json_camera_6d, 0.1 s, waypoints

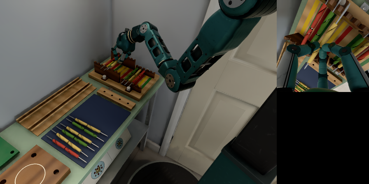R -97 -166 969, -35 58 74, 82 56 -5, 3, tips 0 -17 152, 6 3 151, -5 3 151. Base. Camera 653, 10 -73 -67
{"arm": {"position": [-0.097, -0.166, 0.969], "rotation": [0.446, -0.592, 0.671, 0.824, 0.565, -0.050], "gripper": 0.003, "thumb": [0.000, -0.017, 0.152], "index": [0.006, 0.003, 0.151], "middle": [-0.005, 0.003, 0.151]}, "base": [0.000, 0.000, 0.000]}

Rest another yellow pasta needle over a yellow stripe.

{"arm": {"position": [-0.096, -0.157, 0.994], "rotation": [0.485, -0.574, 0.660, 0.801, 0.594, -0.072], "gripper": 0.014, "thumb": [0.000, 0.004, 0.140], "index": [-0.018, -0.011, 0.131], "middle": [0.018, -0.011, 0.132]}, "base": [0.000, 0.000, 0.000]}
